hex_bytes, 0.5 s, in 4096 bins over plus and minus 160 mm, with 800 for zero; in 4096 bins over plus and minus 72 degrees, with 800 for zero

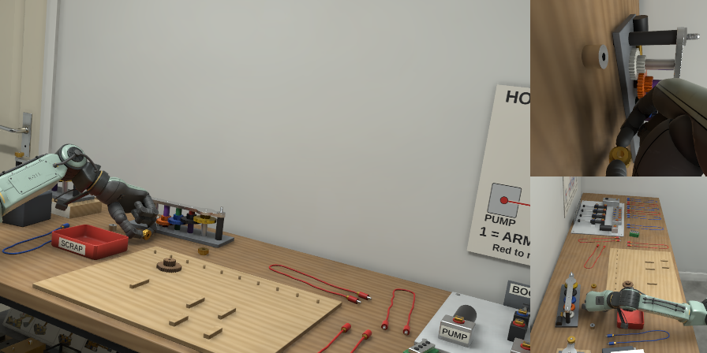R -242 424 1430, 67 67 -33, 44 0 90, 9, tips 22 36 129, 25 73 131, 8 54 76, -14 52 68. Base. Camera 439, 2 17 99, 99 -12 0

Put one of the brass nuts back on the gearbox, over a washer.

7F381380F800745807FFF800800800800800800800800800800800800800800800
